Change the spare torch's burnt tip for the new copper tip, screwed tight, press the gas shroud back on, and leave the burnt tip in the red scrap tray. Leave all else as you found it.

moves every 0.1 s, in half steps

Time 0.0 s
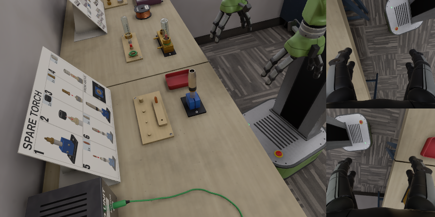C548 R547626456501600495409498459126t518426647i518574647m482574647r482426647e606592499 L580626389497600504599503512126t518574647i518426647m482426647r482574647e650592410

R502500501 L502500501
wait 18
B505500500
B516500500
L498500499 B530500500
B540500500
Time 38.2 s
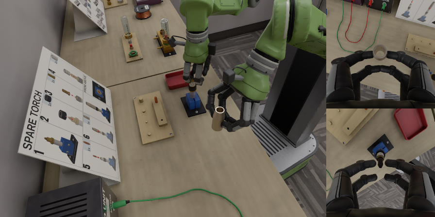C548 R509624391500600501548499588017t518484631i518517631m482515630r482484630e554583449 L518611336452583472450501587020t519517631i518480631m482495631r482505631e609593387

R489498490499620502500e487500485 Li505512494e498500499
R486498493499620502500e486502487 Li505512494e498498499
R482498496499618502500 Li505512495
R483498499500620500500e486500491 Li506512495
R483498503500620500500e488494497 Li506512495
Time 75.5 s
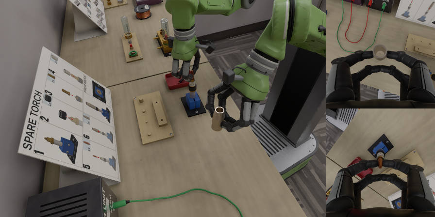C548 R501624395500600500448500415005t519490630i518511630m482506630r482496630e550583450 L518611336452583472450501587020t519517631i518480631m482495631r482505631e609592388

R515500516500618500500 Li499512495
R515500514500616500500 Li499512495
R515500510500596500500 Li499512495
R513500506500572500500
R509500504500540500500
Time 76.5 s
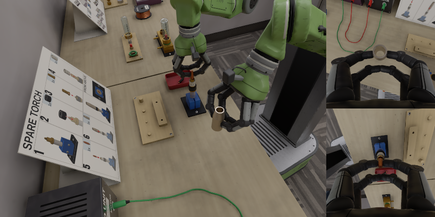C548 R504623397500600500402500482006t519489630i518511630m482507631r482495631e552589451 L518611336452583472450501587020t519517631i518480631m482495631r482505631e609592388

R493498501500450500500t500499500i500501500
R490498498500418500500t500498500i500502500m500501499r500499499
R487498494500394500500t500498500i500502500m500502500r500498500
R488498488500384500500t500495500i500505500m500507500r500493500
R489498486500380500500t500496500i500505500m500508500r500491500
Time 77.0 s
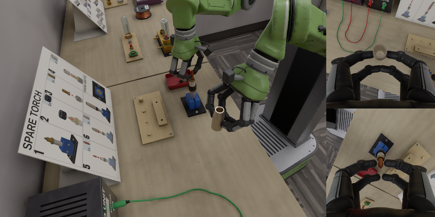C548 R501624395500600500449500414015t519484630i518516631m482512631r482490630e550585450 L518611336452583472450501587020t519517631i518480631m482495631r482505631e609592388

R494496484500380500500t500498500i500503500
R499498484500380500500i500499500m500503500
R503498484498382499500i500499500
R508498484500382500500
R511498485499380502500
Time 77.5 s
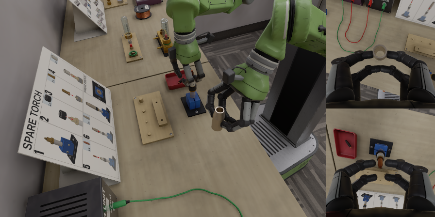C548 R501623390500600501553500415017t519483630i518517631m482516631r482484630e550579447 L518611336452583472450501587020t519517631i518480631m482495631r482505631e609592388

R514498489500380500500
R517500493500380500500
R519498493500380500500
R521498499500380500500
R519498502498382499500
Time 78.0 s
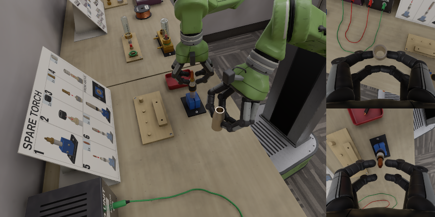C548 R504623388500600500600500498017t519483630i518517631m482516631r482484630e552574448 L518611336452583472450501587020t519517631i518480631m482495631r482505631e609592388

R521500508500382500500
R519498511500380500500
R515498514500380500500e510496511
R512498517500382500500e508506511
R509500518500380500500e506512510 Le496500498
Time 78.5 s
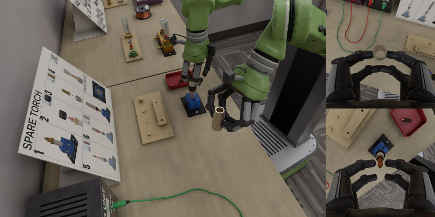C548 R509623391500600500538500593017t519483630i518517631m482516631r482484630e556572451 L518611336452583472450501587020t519517631i518480631m482495631r482505631e609593388

R506498520500380500500e506508512
R503500521500380500500e503506512
R499498521500380500500e500508509 Le498498499
R493500519502380501500e496510505 Le498496499
R490498517502384501500e494498504
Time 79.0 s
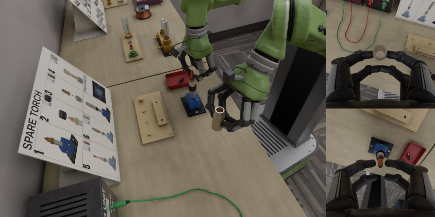C548 R508623396499600500435500576017t519483630i518517631m482516631r482484630e557575454 L518611336452583472450501587020t519517631i518480631m482495631r482505631e609592388

R491500514501406498500e495494502
R493500510500432500500e495498502
R497500505500460500500e496502498
R498496504500482500500
R501498503
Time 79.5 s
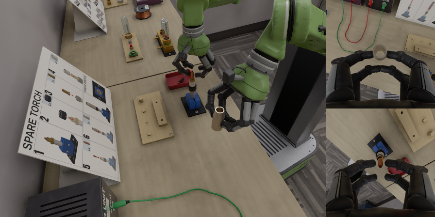C548 R506623397500600500408500540017t519483630i518517631m482516631r482484630e556574455 L518611336452583472450501587020t519517631i518480631m482495631r482505631e610592388

hold
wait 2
Rt500505500i500495500m500495500r500505500
R502498501500502500500 Li501512495
R502498501500504500500t500504500i500495500m500495500r500505500 Li501512495
Rt500503500i500495500m500495500r500505500 Li501512495
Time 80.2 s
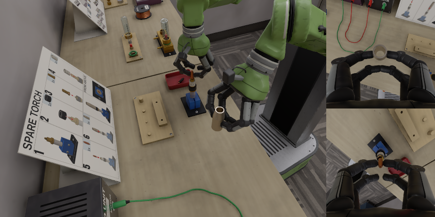C548 R507623397500600500409500542008t519488631i518512631m482511631r482489630e556574455 L518611336452583472450501587020t519517631i518480631m482495631r482505631e610592388

Rt500498500i500500499m500495500r500505500 Li501512495
Ri500500499m500495500r500505500 Li502512495
R502500501500502500500t500500499i500498499m500499499r500500499 Li502512495
R504498502500506500500t500505498i500493497m500496497r500504497 Li502512495
R506498501499524502500t500508496i500488494m500492493r500508494 Li502512495
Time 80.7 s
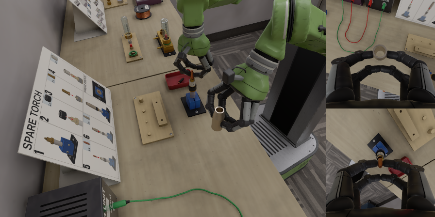C548 R507623397500600500411500546007t519488630i518511630m482507630r482494629e556574455 L518611336452583472450501587020t519517631i518480631m482495631r482505631e610592388

R508498497499548502500t500508496i500487493m500489493r500511494 Li502512495
R512498493500580500500 Li502512495
R512498488500606500500t500508496i500487493 Li502512495
R511498485500618500500 Li502512495
R508498484499620502500 Li502512495
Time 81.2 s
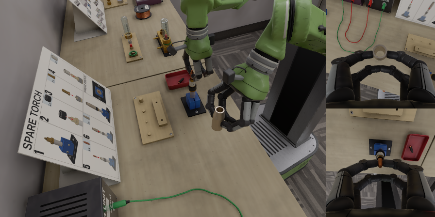C548 R509623395500600500466500594005t519489630i518510631m482506629r482494629e556579453 L518611336452583472450501587020t519517631i518480631m482495631r482505631e610592388

R501498483499618502500 Li502512495
R500498482498618499500 Li502512495
R494498484498620499500 Lt499492495i502512494
R491498487500620500500e488506483 Li502512494
R487498490499620502500e489496486 Li502512495
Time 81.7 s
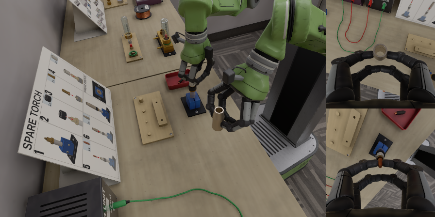C548 R508623389500600500575500566005t519489630i518510631m482506629r482494629e553583448 L518611336452583472450501587020t518517631i518480631m482495631r482505631e610592388

R486498493499618502500e486500487 Li502512495e498498499
R484498497500618500500e484504488 Li502512495e498496499
R482498500500620500500 Li502512495
R482498505499620502500e486502496 Li502512495
R482498509499620502500e491498500 Li502512495
